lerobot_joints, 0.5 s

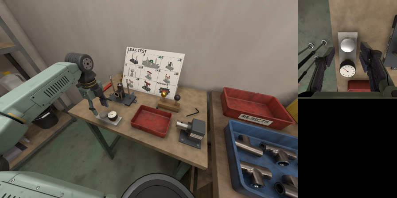R joints -99 105 78 101 73 98 -84, 565 348 81, 0 0 -100, 98 -19 0, 58. Torso joints 606. Base. Head 11 41. Camera 239 17 483, 74 15 -66, 20 -98 0
{"j1.pos": -98.6, "j2.pos": 104.9, "j3.pos": 78.1, "j4.pos": 101.1, "j5.pos": 73.0, "j6.pos": 98.4, "j7.pos": -84.4, "grip.pos": 48, "t1.pos": 605.9, "forward.pos": 0.0, "left.pos": 0.0, "turn_left.pos": 0.0, "pan.pos": 11.4, "tilt.pos": 41.3}

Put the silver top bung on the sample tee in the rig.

{"j1.pos": -98.7, "j2.pos": 104.0, "j3.pos": 79.3, "j4.pos": 102.0, "j5.pos": 74.0, "j6.pos": 97.3, "j7.pos": -84.7, "grip.pos": 48, "t1.pos": 606.0, "forward.pos": 0.0, "left.pos": 0.0, "turn_left.pos": 0.0, "pan.pos": 11.4, "tilt.pos": 41.3}
